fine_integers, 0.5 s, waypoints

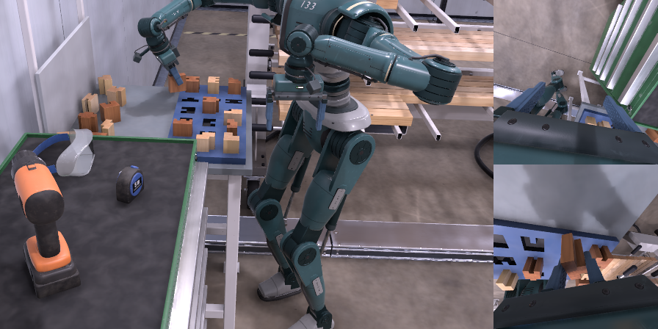R 374 -333 96, -42 -1 -91, 2 -100 0, 32. L 300 340 233, 0 0 -100, 94 -34 0, 110. Base. Camera 915 1345 825, -38 -77 -52, -91 42 4
37377,-33262,9571,30633,255,-6732,3154,30043,33989,23328,25743,17974,-4,11000,0,0,0

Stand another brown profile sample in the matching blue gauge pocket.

34557,-31645,8725,30982,-4449,-6883,2670,30062,33969,23332,25745,17973,0,11000,0,31,-1
